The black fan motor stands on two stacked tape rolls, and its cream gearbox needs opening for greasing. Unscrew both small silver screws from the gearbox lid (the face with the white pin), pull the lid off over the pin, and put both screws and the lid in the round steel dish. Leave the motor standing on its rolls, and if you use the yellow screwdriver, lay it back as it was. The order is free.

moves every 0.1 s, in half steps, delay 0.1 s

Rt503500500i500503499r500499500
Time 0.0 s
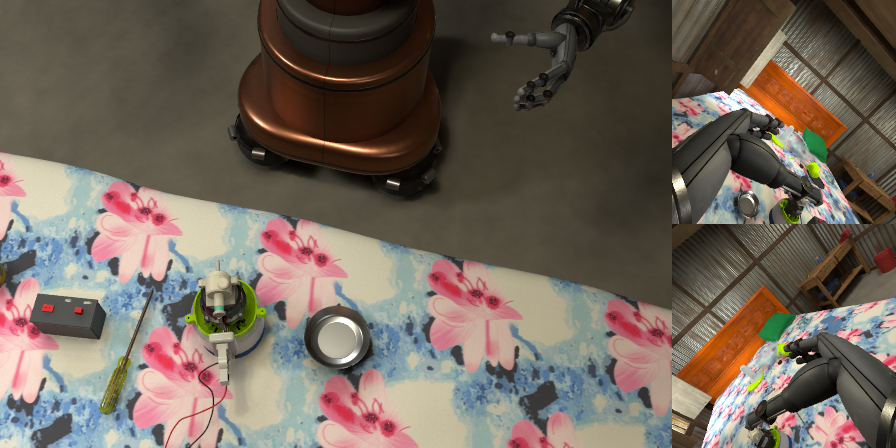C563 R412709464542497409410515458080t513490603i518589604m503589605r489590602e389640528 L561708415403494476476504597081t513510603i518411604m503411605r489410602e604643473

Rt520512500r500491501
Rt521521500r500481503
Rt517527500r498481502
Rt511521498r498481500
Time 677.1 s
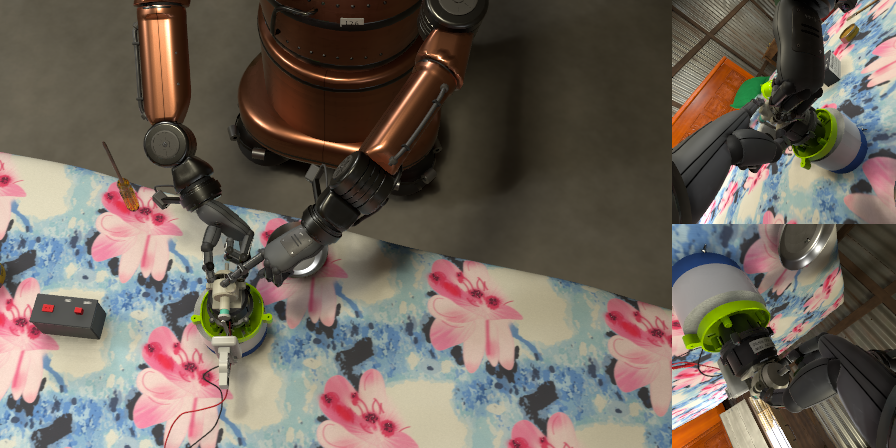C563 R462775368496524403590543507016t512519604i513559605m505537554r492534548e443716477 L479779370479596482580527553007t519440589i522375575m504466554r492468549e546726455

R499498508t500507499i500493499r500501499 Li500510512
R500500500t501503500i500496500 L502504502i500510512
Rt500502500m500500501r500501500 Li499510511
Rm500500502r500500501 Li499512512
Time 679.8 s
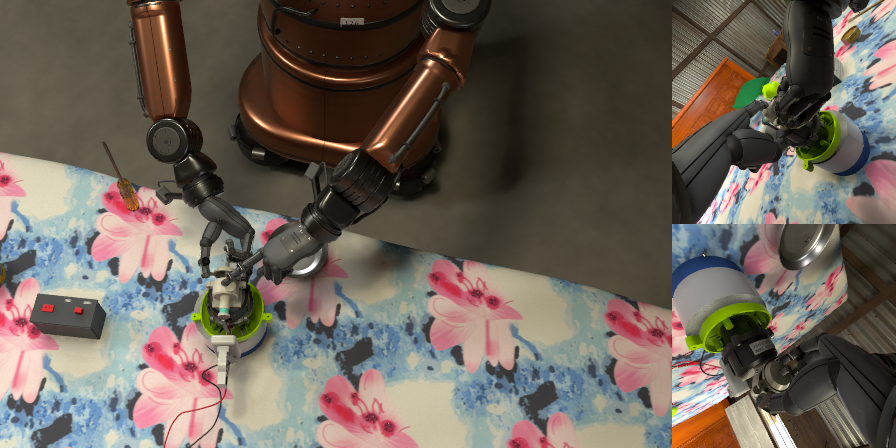C563 R462776369491522403590543502031t513509604i513570606m505536562r492534555e439714478 L479778370478596482580528553005t519440589i523379581m504466554r492468549e547726454

R501500508
R500498504 L502504500i500505506
R500498500500502500500
Li500506506
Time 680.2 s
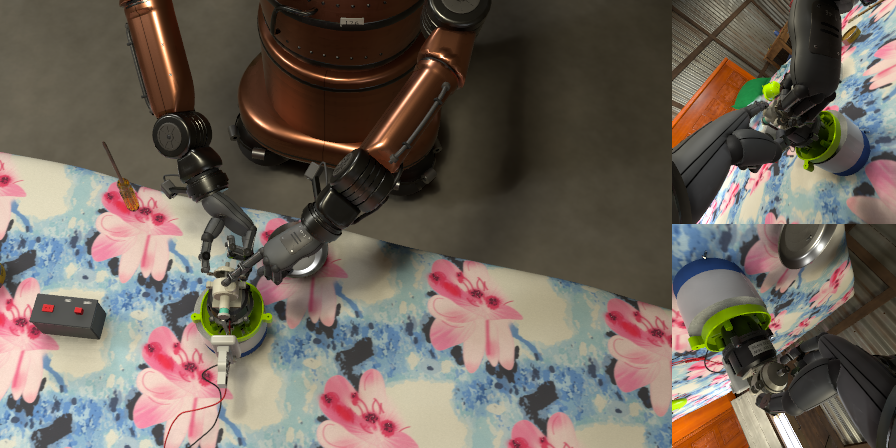C563 R462775370487520403590544497031t513509604i513570606m505536562r492534555e434715480 L479778370478596482580528553005t519440589i523379581m504466554r492468549e547726454

R500500500500500500500
Rt500504500i500497500 Li500504504
Rt500505500i500491500 Li499504504
Rt500505500i500495500
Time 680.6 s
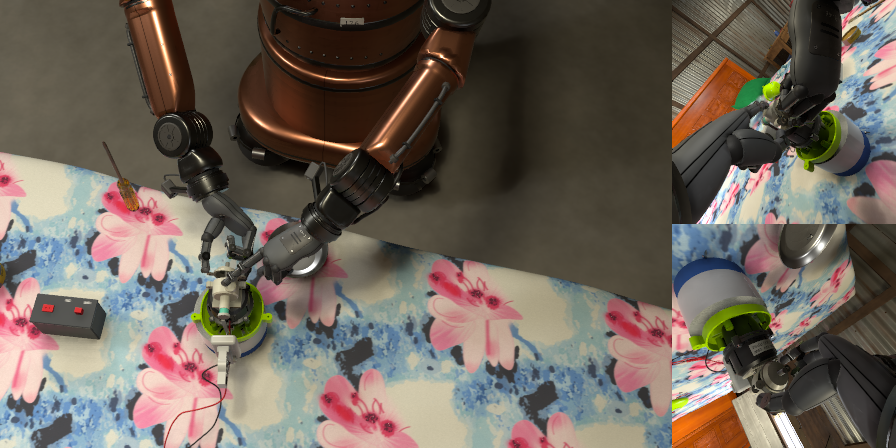C563 R462775370487520403590544497029t513510604i513568606m505536562r492534555e434715480 L479778370478596482580528553005t519440589i523380582m504466554r492468549e547726454

Rt500505500i500495500 Li499504503
Rt500504500i500499500
Rt500504500 Li499504504
Rt499500500i500497499
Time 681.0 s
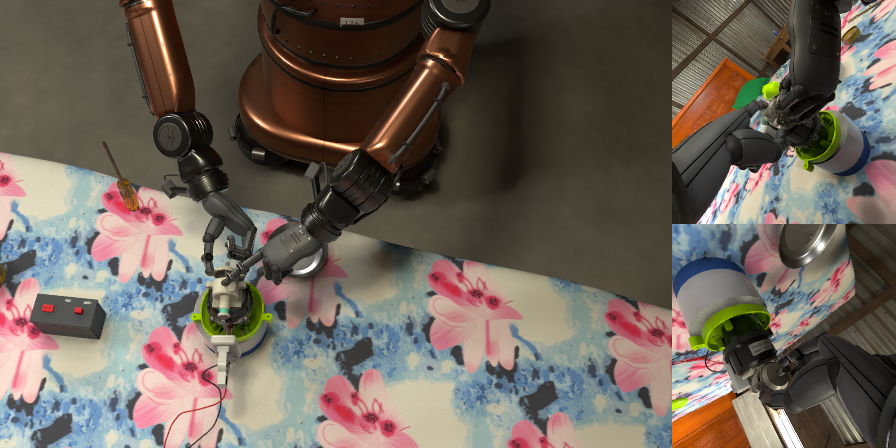C563 R462775370487520403590544497022t513515604i512564606m505536562r492534555e434715480 L479778370478596482580528553005t519440589i522380580m504466554r492468549e547726454

Rt500504500i501492499m500500499 Li500504506
Ri501493499m500500497r500500498 Li500505506
Rt501504499i501493499
Rt501504499m500500497r500500497 Li500506507
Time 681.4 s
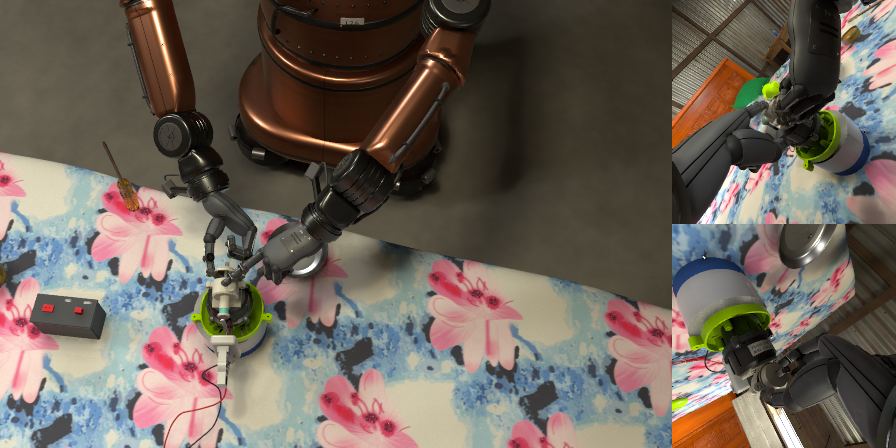C563 R462775370487520403590544497020t512517605i513562605m505537560r492534554e434715480 L479778370478596482580528553005t519440589i523379581m504466554r492468549e547726454

Ri500493499m500500497 Li500506507
Rt500504499r500500498
Rm500500498r500501498 Li500502502
Rt500505500i501493499m500501498 Li500497496
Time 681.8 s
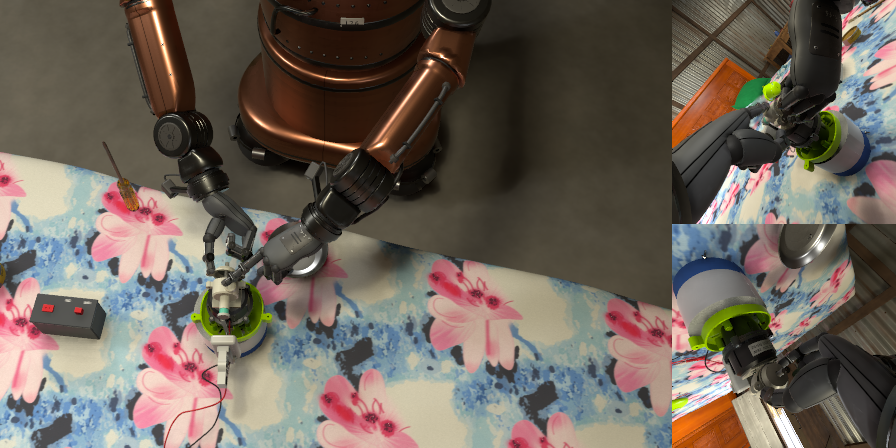C563 R462775370487520403590544497019t513517604i512562605m505537557r492534551e434715480 L479778370478596482580528553005t519440589i523380582m504466554r492468549e547726454

R500500500i501492499r500501498 Li500495493
Li500495493
Rt501507499i501492499m500500499 Li500495493
Rt501506499i501494499 Li500496493
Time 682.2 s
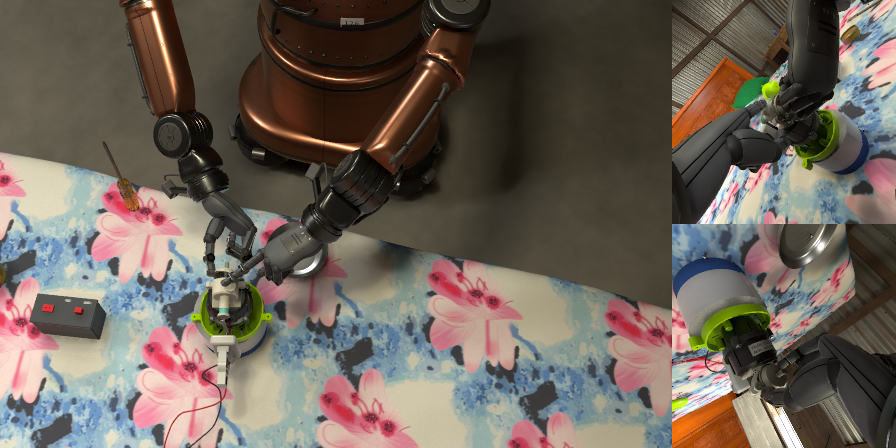C563 R462775370487520403590544497018t512518605i513560605m505538555r492535549e434715480 L479779370479596482580528553007t519440589i523376577m504466554r492468549e547726454

Rt500502500i500498500 L500500500i500501501
Rt500499500i500501500m500500501 L500502500i500505507
Rt500497500i500503500 Li500506508
Rt500495500i500505500 Li500505506
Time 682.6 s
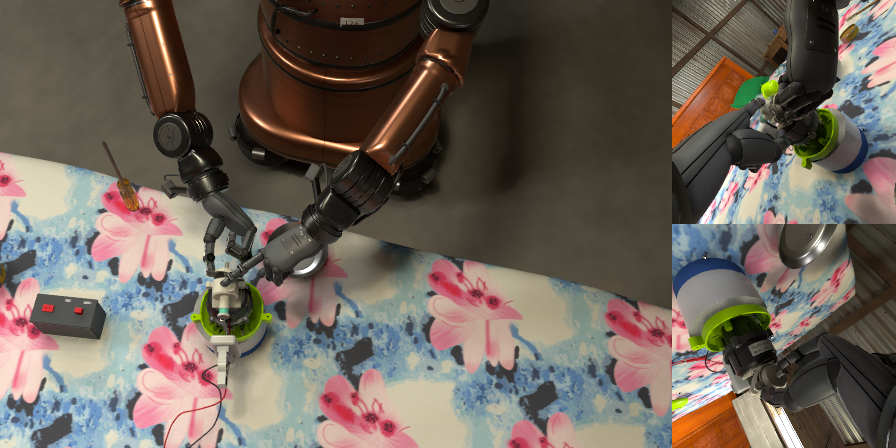C563 R462775370487520403590544497019t512517605i512561605m505537555r492535549e434715480 L479779370479596483580527554007t519440589i523376576m504466554r492468549e547726454

Rt500493500i500507500m500500503r500499503 Li500508509
Rt501495500i500505500m500499504r500499504 L502504502i500510511
Rt501498500m500500504r500499505 Li500509510
Rm500500504
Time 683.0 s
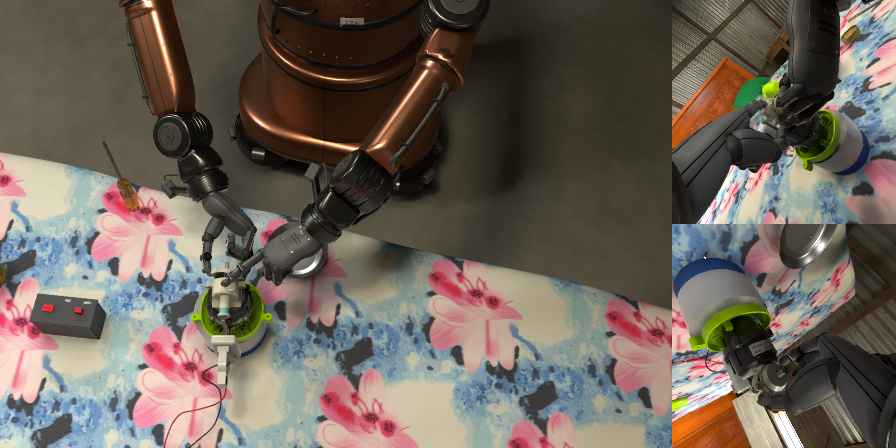C563 R462775370487520403590544497028t512511605i513567605m505537559r492534552e434715480 L479778370478596482580528553006t519440589i522378579m504466554r492468549e547726454

Rm500500503r500500502 L502506500i500509509
Li501509509
Rr500500501 L502506502
L502506502i500507508
hold
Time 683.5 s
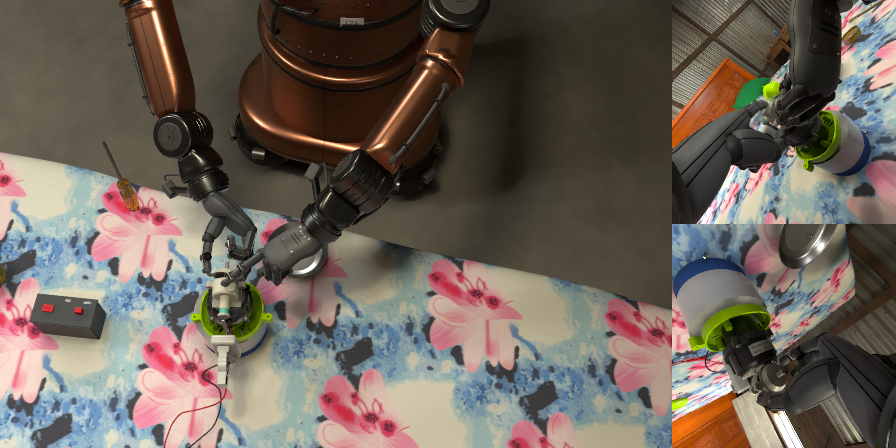C563 R462775370487520403590544497028t513511605i513568605m505537562r492534555e434715480 L479778370478596482580529553005t519440589i523379581m504466554r492468549e547726454

R502502498496504502500 L502504502
R502502496494510505500 Li500508508
R506502495495512507500 Li500508508
R504500496495512507500 Li499508508
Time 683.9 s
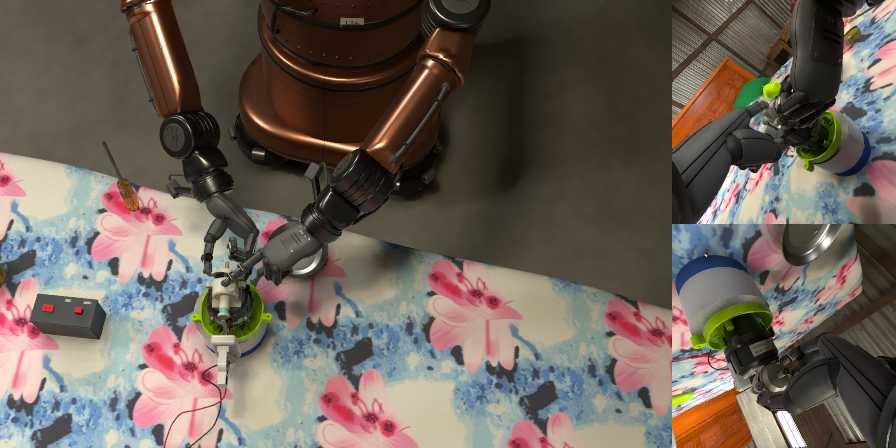C563 R462776370482518403588546492028t513511605i513568605m505537562r492534555e432718481 L479778370478596482580529553005t519440589i523379581m504466554r492468549e547726454

R496500496494510505500
Li500506506
L504506502i500505505
Li501504504
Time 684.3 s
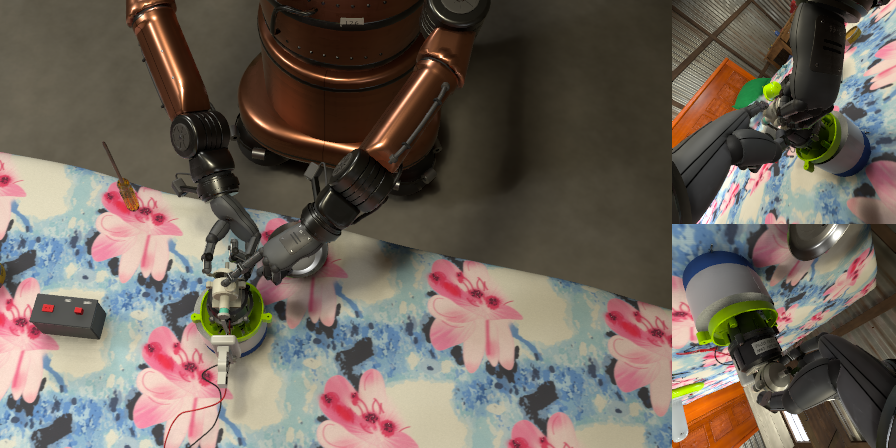C563 R462776369476514404586548486028t513511605i513568605m505537562r492534555e430728485 L479778370478596482580529553005t519440589i522380582m504466554r492468549e547726454

hold
Li501505504
R500498500t500505500i500495500 Li501505505
Li500506505
R502496500t500505500i500495500 Li500506507
Rt500501500i500498500 Li500507508
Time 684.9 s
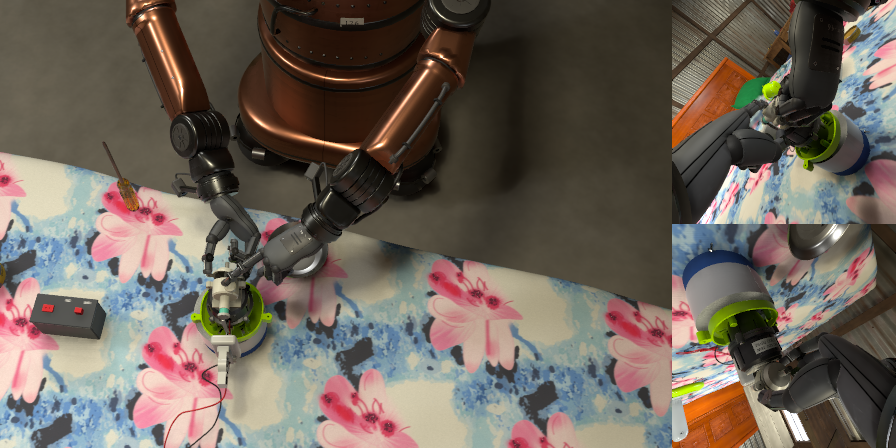C563 R462775369476514404586548486024t513514605i512565605m505537562r492534555e430728485 L479778370478596482580528553005t519440589i523379580m504466554r492468549e547726454

Rt500504499i501494499m500500498r500500498 Li500505506
R500500500t500504499m500500497 Li499505506
Rt500506499i501492499r500500497 Li499506507
Rm500500497 Li499506507
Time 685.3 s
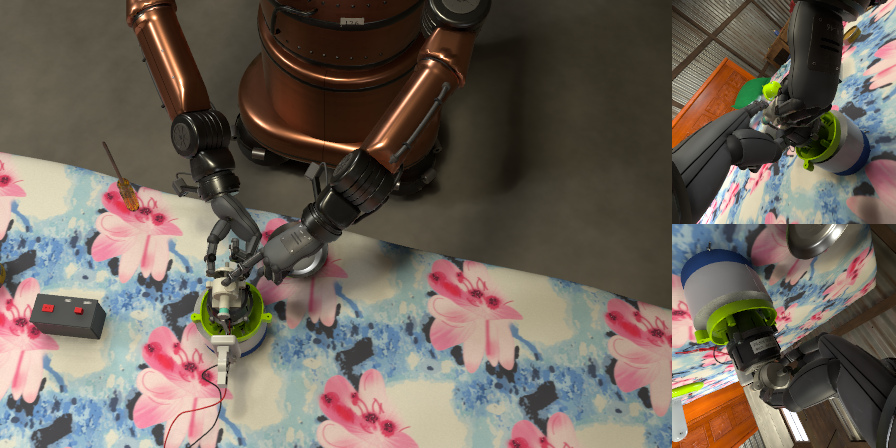C563 R463775369476514404586548486021t513516604i513563605m505537561r492534554e430728485 L479778370478596482580528553005t519440589i523379581m504466554r492468549e547726454

Rr500500498
Rt500506499m500500497r500500498 Li499507507
Rt501506499r500500498 Li500505505
Rm500500497r500500498 Li500503502
Rr500501498 L502504500i501502501
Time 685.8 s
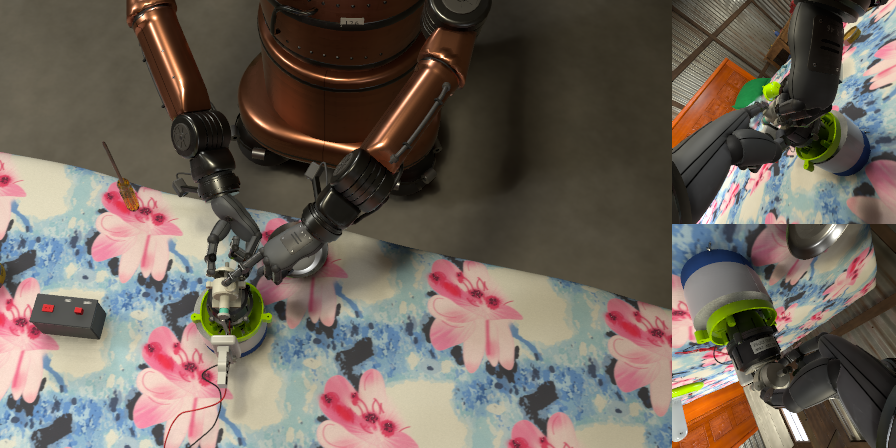C563 R463775369476514404586548486020t513517604i513562605m505537557r492534551e430728485 L479778370478596482580528553005t519440589i522380582m504466554r492468549e548726454

Rm500501498 Li501503502
L502504502i500504504
Li500504505
Rr499501499 Li500505506
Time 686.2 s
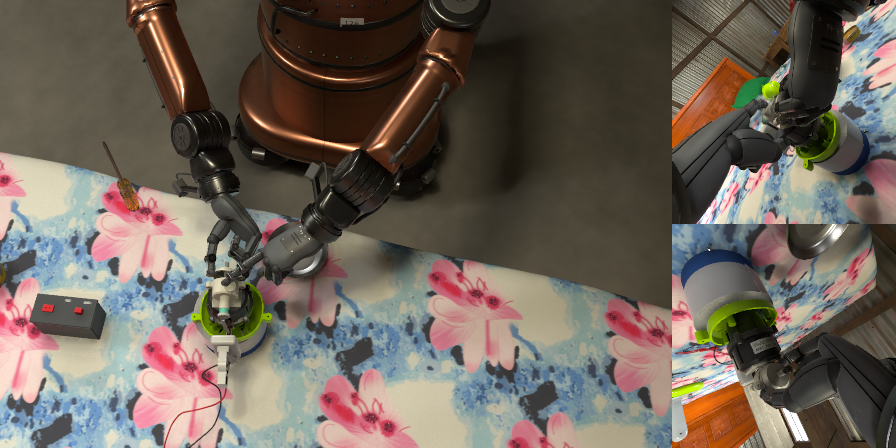C563 R463775369476514404586548486020t513517604i513562605m505538554r492535549e430728485 L479778370478596482580528553005t519440589i523379579m504466554r492468549e547726454

hold
R500500504 L500504500i500505506
R501500506 Li500505506
R499500508
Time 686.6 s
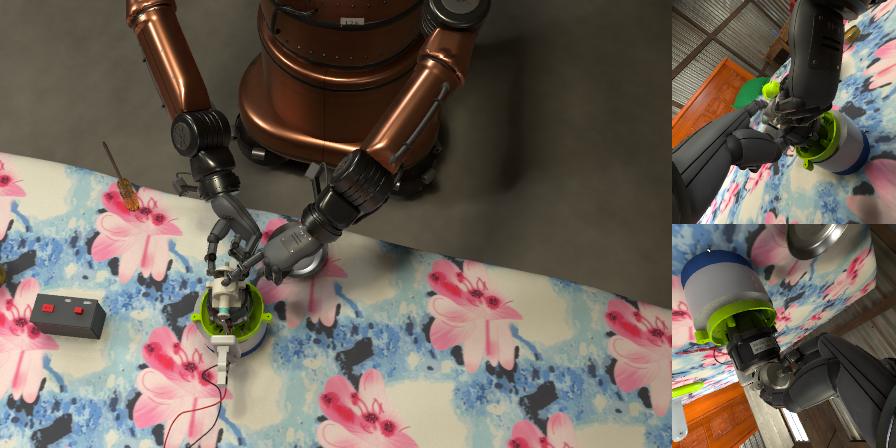C563 R463775370476514404586548486020t513517604i513562605m505538554r491536548e430729485 L479778370478596482580528553005t519440589i523379580m504466554r492468549e547726454

R499498508 Li499505506
R499498506 Li499506507
R499500506
Li499507508
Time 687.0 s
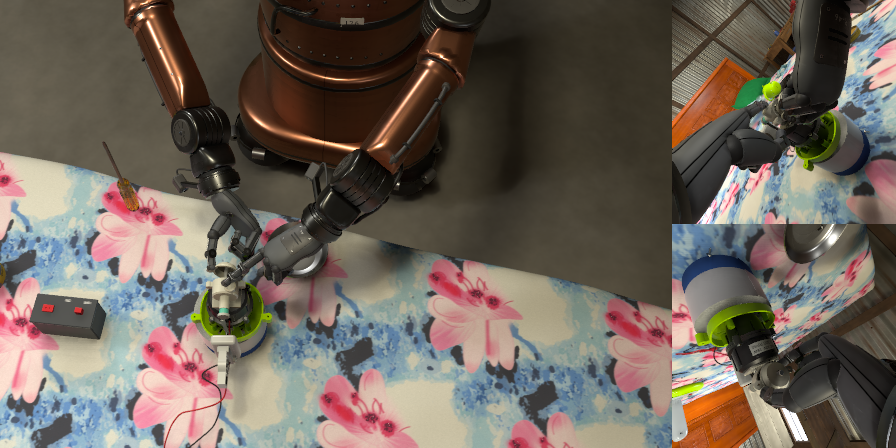C563 R463775371476514404586548486020t513517604i513563605m505538554r491536548e428730487 L479778370478596482580528553005t519440589i522379581m504466554r492468549e547726454

Li499508508
Li499506506
Li500502502
L502506500i500501500
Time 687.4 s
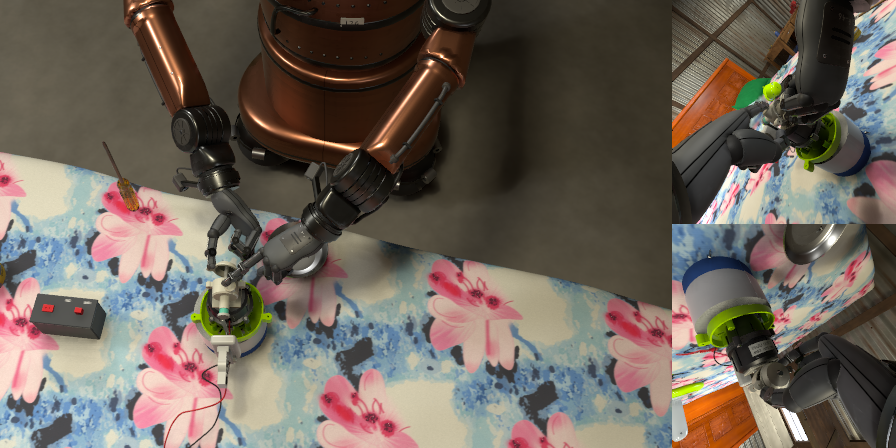C563 R463775372476514404586548486020t513517604i513563605m505538554r491536548e428731487 L479778370478596482580529553005t519440589i522380582m504466554r492468549e547726454

R500500504 L502504500
R501500510 Li500503502
R501498512 Li500504504
R499500512 Li500505506
